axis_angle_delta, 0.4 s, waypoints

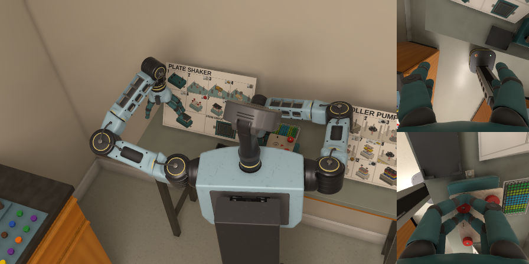R 435 -2 104, 0 0 -100, 92 -40 0, 0, tips 20 1 127, 19 7 132, -19 5 131, -19 -2 129. L 379 347 345, 0 0 -100, 0 -100 0, 112, tips 19 66 131, 19 -66 131, -19 -66 131, -19 66 131. Base. Camera -830 -96 1638, 64 17 -75, 12 -98 -12

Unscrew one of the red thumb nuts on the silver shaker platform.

right position: 0.1 0.0 0.0; rotation: 0.00 0.00 1.00 61.2; thumb: -0.1 2.9 -2.5; index: 0.0 -4.8 -5.4; middle: 0.0 -4.6 -5.3; ring: 0.0 4.3 -4.8
left rotation: 0.78 0.62 0.10 0.1
base: 0.0 0.0 0.0
